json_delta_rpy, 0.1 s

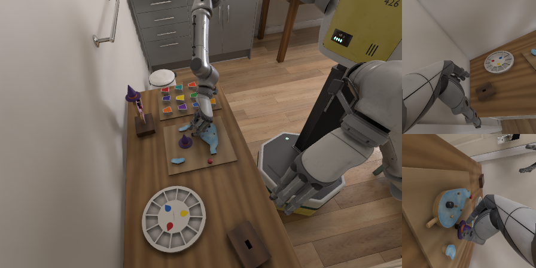R 661 -200 46, 71 -6 -71, 8 100 0, 10, tips 15 32 134, 16 69 136, 7 47 81, -11 43 71. L 631 238 277, 0 0 -100, -100 0 0, 104, tips 9 10 133, 25 -112 135, 6 -113 135, -11 -113 131. Camera 886 307 689, -29 -57 -77, -85 52 -7

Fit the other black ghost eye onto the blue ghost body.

{"right": {"position": {"x": -0.4, "y": 0.0, "z": -1.1}, "rotation": {"roll": -0.1, "pitch": -0.1, "yaw": 0.6}}}
